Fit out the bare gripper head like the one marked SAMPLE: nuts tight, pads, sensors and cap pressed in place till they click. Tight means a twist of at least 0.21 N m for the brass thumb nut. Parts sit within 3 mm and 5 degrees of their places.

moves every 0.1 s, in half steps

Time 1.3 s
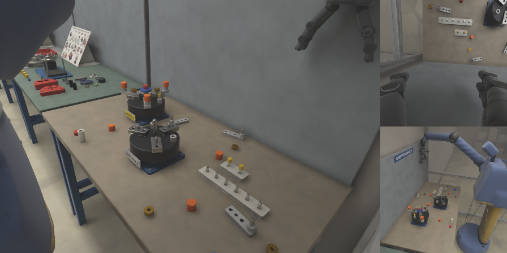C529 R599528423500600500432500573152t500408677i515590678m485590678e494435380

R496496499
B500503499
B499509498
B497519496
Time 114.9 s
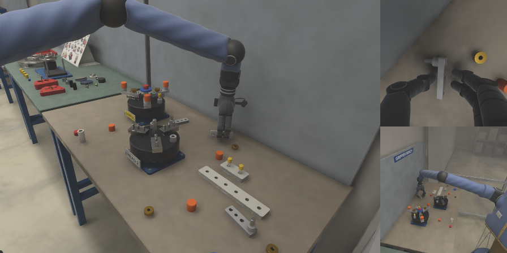C529 R536629470500600500491500400034t500471676i515527678m485528678e428510460

R498500499
hold
hold
hold
R496494499
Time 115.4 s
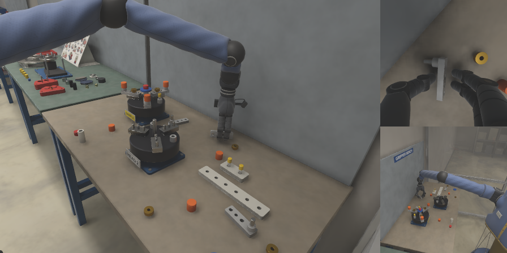C529 R536629470500600500491500400034t500471676i515527678m485528678e429510460

hold
Rt500505500i500495500m500495500
hold
Ri500495500m500495500
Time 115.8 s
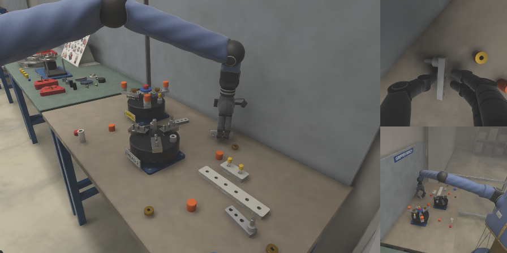C529 R536629470500600500491500400028t500474676i515524678m485525678e428510460

Rt500505500i500495500m500495500
Rt500505500i500495500m500495500
Ri500495500m500495500
Rt500505500i500495500m500495500
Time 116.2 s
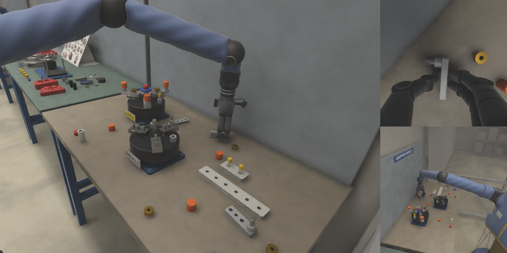C529 R536629470500600500491500400017t500480676i515519678m485519678e428510460

Rt500505500i500495500m500495500
Ri500495500m500495500
Rt500501500i500499500m500499500
Rt500503498i500497498m500497498
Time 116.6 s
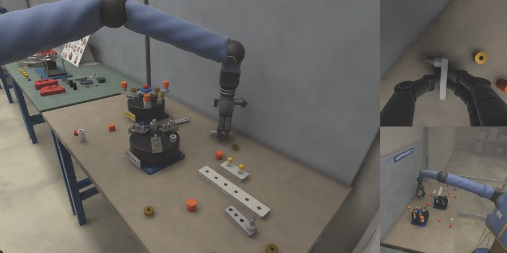C529 R536629470500600500491500400011t500482677i515516679m485516679e428510460

Rt500507497i500494497m500494497
Rt500510496i500492497m500492497
hold
hold
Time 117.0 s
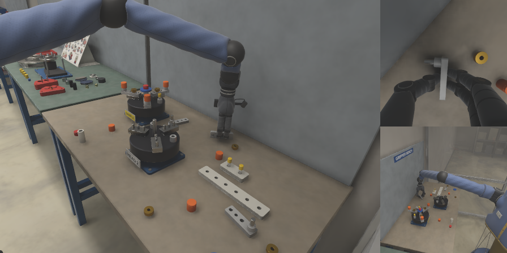C529 R536629470500600500491500400010t500483676i515515678m485515678e428510460

hold
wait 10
R491486498500504500500
R485480493500512500500
R470478486500528500500
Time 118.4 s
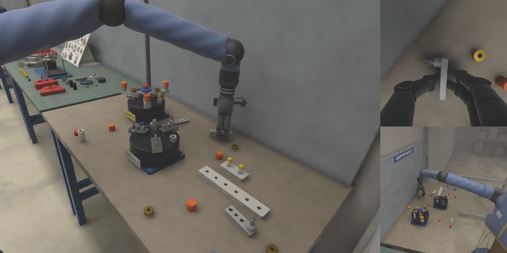C529 R535628470500600500489500401010t500483676i515515678m485515678e427508461

R458482478500542500500e482468503
R451486477500552500500
R449494473500554500500
R454502477499548502500
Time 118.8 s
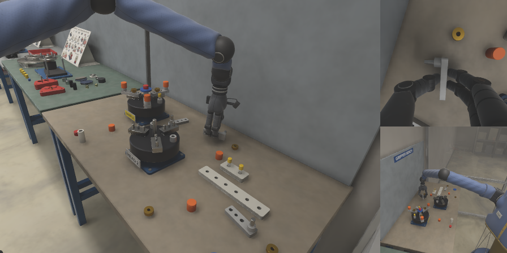C529 R525626465500600501454501411010t500483676i515515678m485515678e420499463

R461508481497540500500
R476510488497526500500
R487510494500514500500
hold
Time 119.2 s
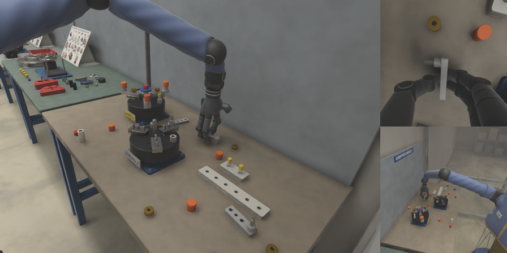C529 R520628462500600500436500423010t500484676i515515678m485515678e417497464

R497498497
hold
hold
Rt500507497i500495498m500495498
Rt500502499i500498499m500498499
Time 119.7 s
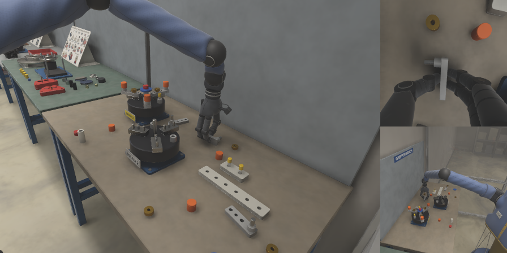C529 R520629462500600500436500423010t500483676i515515678m485516678e417497465

Rt500499500i500501500m500501500
Rt500498500i500502500m500502500
Rt500497500i500503500m500503500
Rt500496500i500504500m500504500
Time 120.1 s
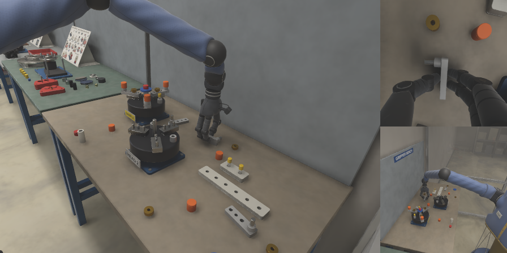C529 R520629462500600500436500423015t500481676i515518678m485518678e417497465

Rt500496500i500505500m500504500
Rt500497500
Ri500502500m500502500
Rt500499500
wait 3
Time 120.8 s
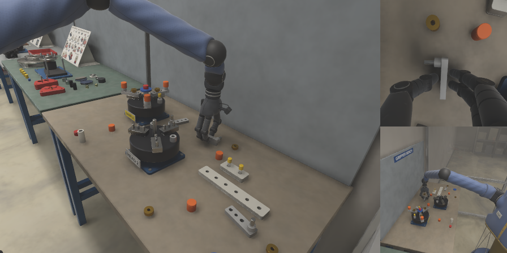C529 R520629462500600500436500423023t500477676i515522678m485522678e417497465

R497492497
R497488497
R497476500
R498464499500498500500
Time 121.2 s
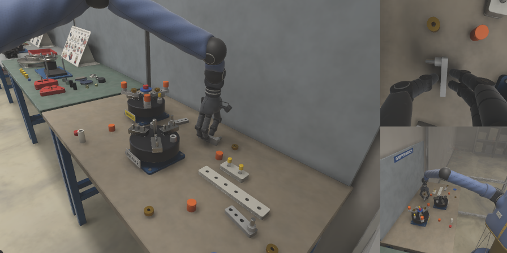C529 R520626462500600500436500423023t500477676i515522678m485522678e416496464

R503462500500486500500
R506470500500470500500
R509484502500446500500
R507492501500426500500e516536506
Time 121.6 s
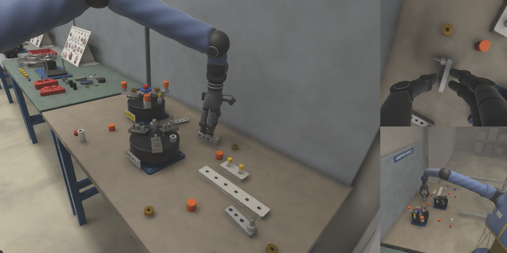C529 R522621462500600500461500408023t500477676i515522678m485522678e416496465

R506496500500416500500e514540509
R507494501500412500500
R504498501500414500500
R507498501500412500500e518528497
